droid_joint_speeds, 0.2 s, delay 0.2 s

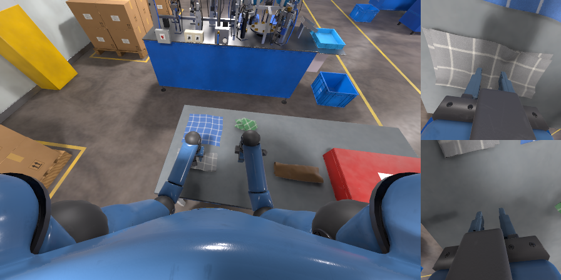R joints -8 1 116 -1 -112 -75, 437 -172 892, 8 -1 -100, 99 -13 8, 36. L joints -19 7 96 0 -103 12, 458 84 827, 0 0 -100, -13 -99 0, 40. Torso joints 705. Base. Head 0 58. Camera 100 0 1616, 53 0 -85, 0 -100 0

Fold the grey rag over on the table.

[0.00, 0.00, 0.00, 0.00, 0.00, 0.00, 0.61, -0.26, 0.10, 0.00, 0.00, -0.10, 0.26, 0.57, 0.000, 0.000, 0.000, 0.00, 0.00, 0.00]
